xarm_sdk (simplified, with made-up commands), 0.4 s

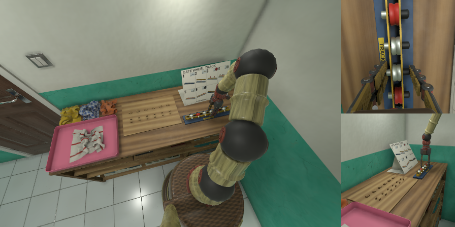R 503 -283 46, 0 0 -100, 100 0 0, 47. Base. Camera 44 171 934, 50 -13 -85, -25 -97 0
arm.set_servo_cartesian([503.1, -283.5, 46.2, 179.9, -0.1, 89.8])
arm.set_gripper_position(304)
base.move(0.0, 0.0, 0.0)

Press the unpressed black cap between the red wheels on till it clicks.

arm.set_servo_cartesian([503.2, -283.2, 45.5, 179.7, -0.1, 89.8])
arm.set_gripper_position(440)
base.move(0.0, -0.1, 0.0)
